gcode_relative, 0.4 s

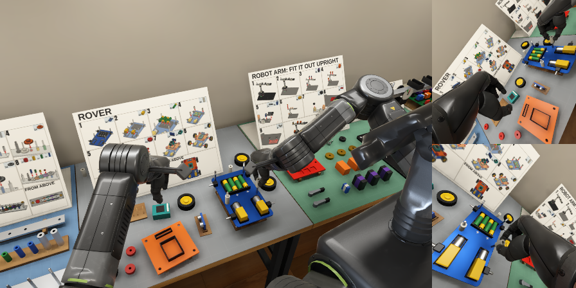R 424 30 108, 3 -2 -100, 99 -12 3, 2, tips 16 34 124, 16 57 125, 7 45 63, -10 43 56, -22 42 51. L 444 317 192, 0 0 -100, -80 60 0, 16, tips 15 -25 124, 15 -69 126, 6 -44 74, -10 -40 66, -21 -39 60. Base. Camera -50 439 758, 67 -37 -64, -48 -88 0

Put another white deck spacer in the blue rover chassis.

T1 G91 G1 X-0.6 Y0.5 Z-14.1 A0.0 B0.0 C0.0 S0.0
T2 G91 G1 X0.0 Y0.0 Z0.0 A0.0 B0.0 C0.0 S16.2
